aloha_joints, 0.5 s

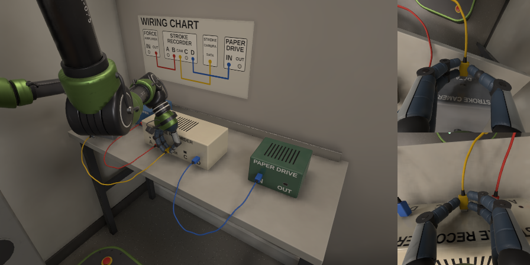R joints -33 3 81 -33 -102 -61, 413 -70 55, 1 4 -100, -4 100 4, 12, tips 0 -15 144, 12 14 146, -12 14 146. L joints -4 -18 101 -36 -95 -71, 322 265 56, 2 -4 -100, -25 97 -4, 12, tips 0 15 144, 12 -14 146, -12 -14 146. Torso joints 749. Base. Camera -108 -594 561, 69 51 -52, 58 -81 -2
[-0.065, -0.311, 1.755, -0.625, -1.652, -1.238, 0.09, 0.000, 0.015, 0.144, 0.012, -0.014, 0.146, -0.012, -0.014, 0.146, -0.570, 0.048, 1.405, -0.569, -1.782, -1.063, 0.09, 0.000, -0.015, 0.144, 0.012, 0.014, 0.146, -0.012, 0.014, 0.146, 0.749, 0.000, 0.000, 0.000]

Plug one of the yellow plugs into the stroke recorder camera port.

[-0.065, -0.308, 1.753, -0.625, -1.654, -1.239, 0.00, 0.000, -0.005, 0.135, 0.012, 0.006, 0.136, -0.012, 0.007, 0.136, -0.550, 0.085, 1.364, -0.576, -1.765, -1.075, 0.00, 0.000, 0.005, 0.135, 0.012, -0.005, 0.137, -0.012, -0.005, 0.137, 0.749, 0.000, 0.000, 0.000]
